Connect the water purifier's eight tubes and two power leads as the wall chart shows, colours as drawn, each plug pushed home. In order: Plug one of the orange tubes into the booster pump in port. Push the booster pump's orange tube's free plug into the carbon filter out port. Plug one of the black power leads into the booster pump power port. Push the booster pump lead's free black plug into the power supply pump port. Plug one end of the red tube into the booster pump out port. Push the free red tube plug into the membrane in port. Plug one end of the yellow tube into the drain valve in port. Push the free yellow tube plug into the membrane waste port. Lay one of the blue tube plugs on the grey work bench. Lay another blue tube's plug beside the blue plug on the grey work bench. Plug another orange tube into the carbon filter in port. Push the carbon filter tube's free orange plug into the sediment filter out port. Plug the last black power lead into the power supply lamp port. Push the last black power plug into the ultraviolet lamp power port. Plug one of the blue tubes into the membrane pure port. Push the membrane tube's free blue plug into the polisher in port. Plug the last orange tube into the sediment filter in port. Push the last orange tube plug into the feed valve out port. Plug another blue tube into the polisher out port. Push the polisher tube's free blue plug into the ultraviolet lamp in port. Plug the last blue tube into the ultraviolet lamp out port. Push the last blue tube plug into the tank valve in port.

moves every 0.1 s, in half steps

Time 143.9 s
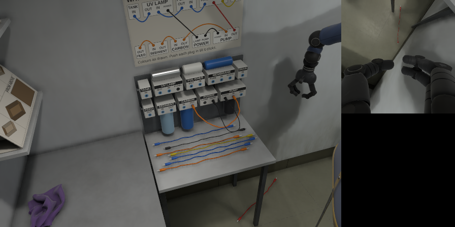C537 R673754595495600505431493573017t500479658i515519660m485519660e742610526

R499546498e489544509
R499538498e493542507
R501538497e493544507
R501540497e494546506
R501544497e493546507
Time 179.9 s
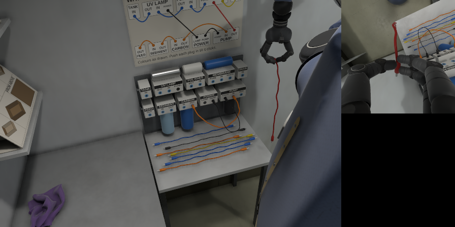C537 R612671554500600500402500522001t500485659i515507662m485512661e694554490

R476500489500498500500t500512493e476472515
R461500487500494500500t500511494e463458520
R447502483500492500500e460468527
R433504480501490502500t500512493
R425504478501488502500t500511494
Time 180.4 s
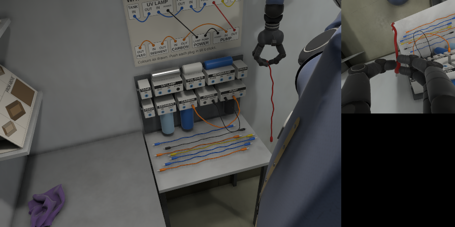C537 R603672552501600501401501517001t500485659i515507662m485512661e686547496

R419506475501484502500
R411508475501484502500t500512493
R408510473501484502500t500511494
R406512474502482503500
R405514472502482503500t500512493i500488492
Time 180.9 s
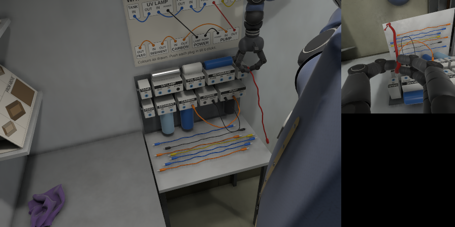C537 R577675545499600502400499501001t500486659i515507662m485512661e675557509

R407518471503482501500m500489494
R410518473503484501500t500511494i500489493m500490495
R416518475501484502500
R421520476501486502500t500512493i500488492m500489494
R425520478503486501500e438558541
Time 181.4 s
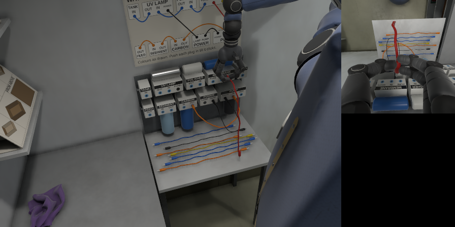C537 R554680539497600503401498486001t500486659i515507662m485512661e659574524

R439524489503488501500t500511494i500489493m500490495
R456530501503492501500
R488530519502494503500t500512493i500488492m500488494
R522526536
R545528545503498501500
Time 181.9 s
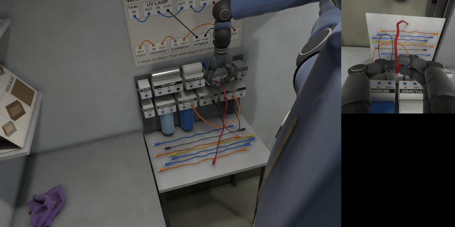C537 R543689541496600504403497478001t500486659i515507662m485512661e652580528

R554530549504498502500t500514492i500486491m500487493
R555538546t500515490i500485490m500486492
R558546544502500503500
R559556541t500515491
R561562537504500502500
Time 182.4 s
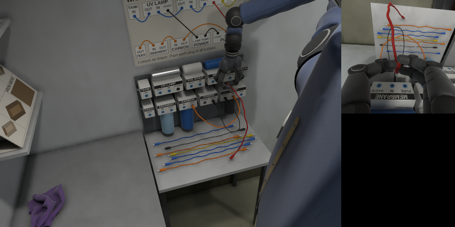C537 R558701554495600506403497476001t500486659i515506662m485512661e658571524

R562564535
R564562531504500502500
R563564529
R563566529504500502500
R557564528
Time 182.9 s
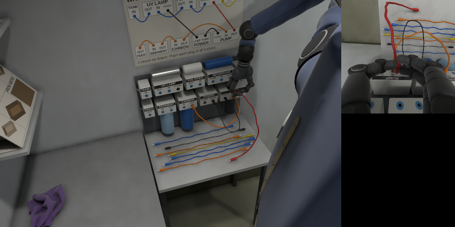C537 R576722565494600508403496476001t500486659i515505661m485512661e660568523

R552556527
R545552526
R539548525504500502500
R527538528503498501500
R511526533
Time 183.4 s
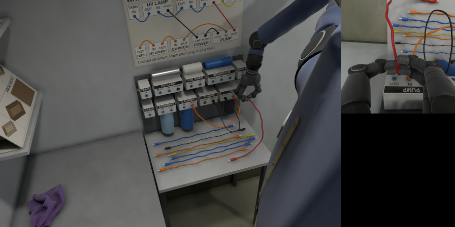C537 R587737574493599509403495475000t500486659i515505661m485512661e658572524

R501516532
R495508526i500487492m500486493
R494502513t500513492i500488493m500488494
Rt500512493i500489493m500489494
R501494497i500490493m500489494
